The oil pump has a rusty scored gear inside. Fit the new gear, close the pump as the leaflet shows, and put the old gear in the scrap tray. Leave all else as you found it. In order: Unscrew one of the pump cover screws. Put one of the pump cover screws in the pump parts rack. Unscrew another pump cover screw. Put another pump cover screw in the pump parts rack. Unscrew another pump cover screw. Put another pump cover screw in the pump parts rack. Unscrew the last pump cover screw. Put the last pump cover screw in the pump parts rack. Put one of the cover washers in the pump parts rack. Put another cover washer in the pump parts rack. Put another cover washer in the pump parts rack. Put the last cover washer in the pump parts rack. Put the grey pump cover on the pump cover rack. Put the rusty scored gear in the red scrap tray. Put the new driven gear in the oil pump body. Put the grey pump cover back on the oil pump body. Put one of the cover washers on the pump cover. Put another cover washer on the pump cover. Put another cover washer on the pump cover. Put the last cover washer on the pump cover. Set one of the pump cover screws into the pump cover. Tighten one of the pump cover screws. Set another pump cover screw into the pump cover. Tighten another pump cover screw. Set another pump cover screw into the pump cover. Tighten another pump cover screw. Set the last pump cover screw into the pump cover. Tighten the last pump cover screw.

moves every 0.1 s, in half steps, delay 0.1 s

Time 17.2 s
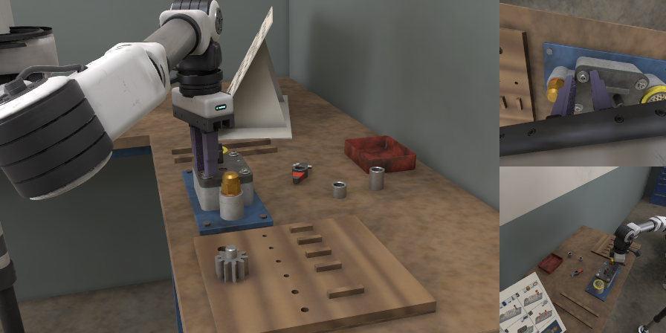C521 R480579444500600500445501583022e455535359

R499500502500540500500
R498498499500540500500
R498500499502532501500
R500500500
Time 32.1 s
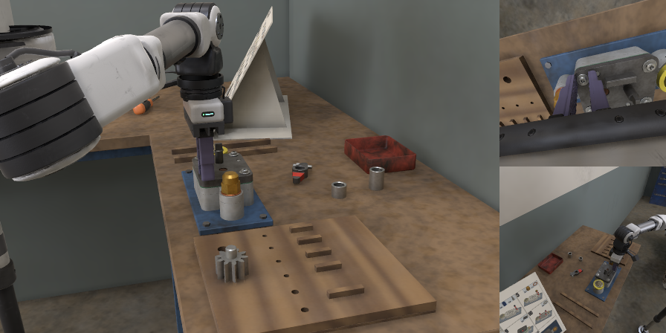C521 R479580445500600500476500597018e453531359

R502498501500546500500
R500500500500566500500
R500500500500586500500
R500498500500600500500
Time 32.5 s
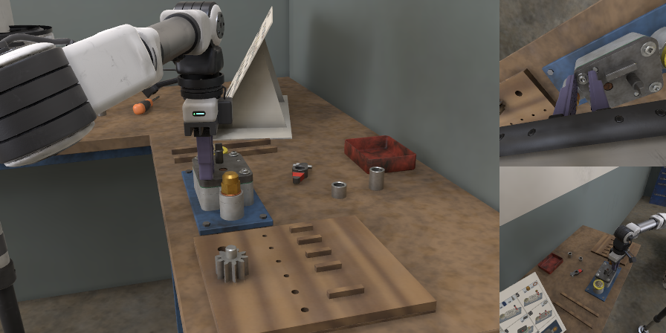C521 R480580445500600500506500600018e452527359

R500500500500606500500e478446506
R500500500500606500500e479454507
R500500500500606500500e491482502
R500500500500606500500e498494499
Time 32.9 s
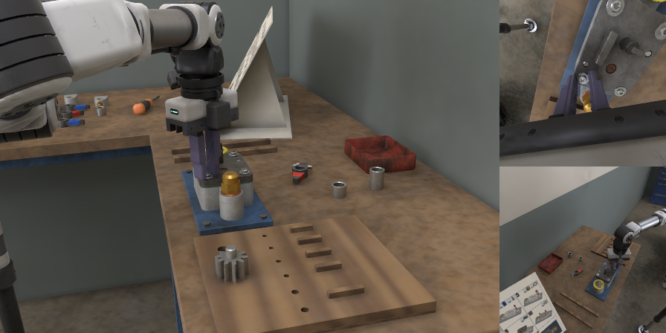C521 R479580445500600500573501569018e448517360

R502500501501606498500e501502498
R500500500501608498500e498496499
R500500500500608500500e500502500
R500500500500608500500e498496501
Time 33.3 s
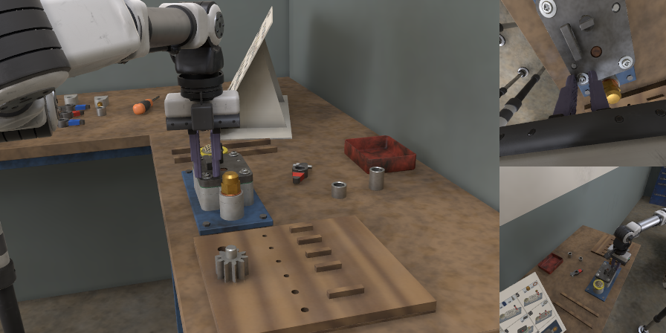C521 R479580445500600500600500498018e448516360

R500500500500606500500e498502499
R498500499500606500500e501508496
R498500499500606500500e501504498
R500500500500608500500e501500498
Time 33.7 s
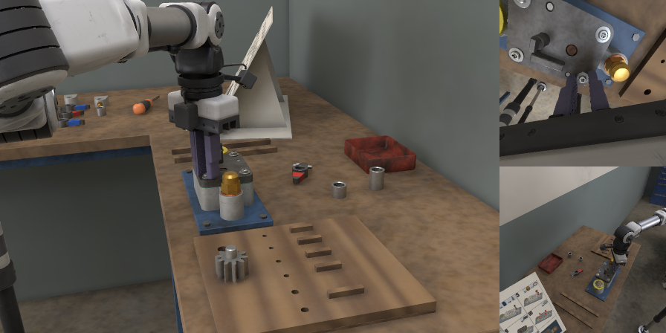C521 R479580445500600500569500428018e447517360

R500500500500608500500e498496499
R500500500500606500500e500500500
R500500500500606500500e499496502
R502500501500608500500e500498500
